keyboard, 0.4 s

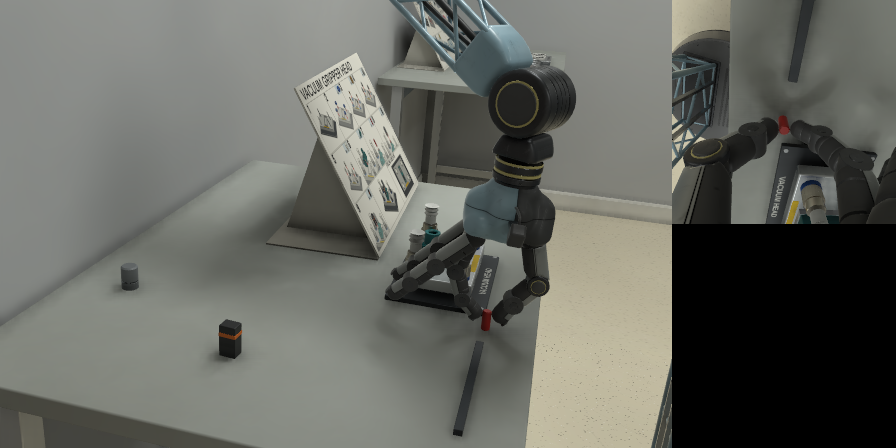R 226 452 912, -7 100 1, -98 -7 17, 12, tips 0 -18 176, 30 125 157, 0 17 178, -30 124 158. Base. Camera 488, 2 35 93, 100 -5 0

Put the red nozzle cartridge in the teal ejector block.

> a1 r2 w1 x12 thumb 0 19 -8 index 0 -8 6 middle 0 -28 -14 ring 0 -8 6
